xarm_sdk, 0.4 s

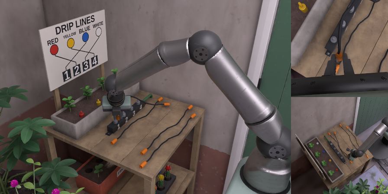R 649 12 113, 24 -36 -90, -84 -54 0, 15. Base. Camera 41 819 790, 44 -75 -50, -86 -51 1
arm.set_servo_cartesian([648.5, 12.3, 112.8, -179.9, -25.7, -57.0])
arm.set_gripper_position(116)
base.move(0.0, 0.0, 0.0)

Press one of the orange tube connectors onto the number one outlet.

arm.set_servo_cartesian([691.2, -23.8, 101.6, -179.7, -43.7, -50.6])
arm.set_gripper_position(0)
base.move(0.0, 0.1, 0.0)
